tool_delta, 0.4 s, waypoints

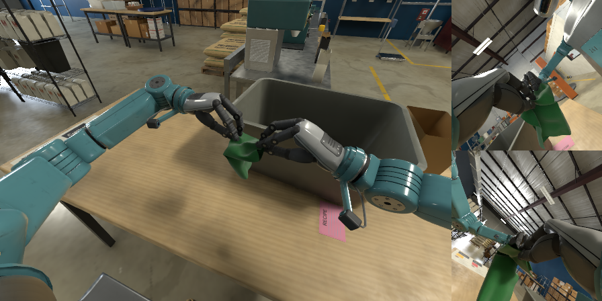R 79 245 293, -75 46 47, -39 -89 25, 0, tips 15 39 126, 22 50 126, 4 49 126. L 20 255 338, 67 64 -37, -56 77 31, 0, tips 15 -40 124, 24 -52 126, 4 -51 125. Head 22 42. Camera 582, 0 67 74, 100 0 0

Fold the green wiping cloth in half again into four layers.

R500500501501501500500t502521492i498488496m501494497 L500503494500501499542t500522500i497477499m501476500 E499500
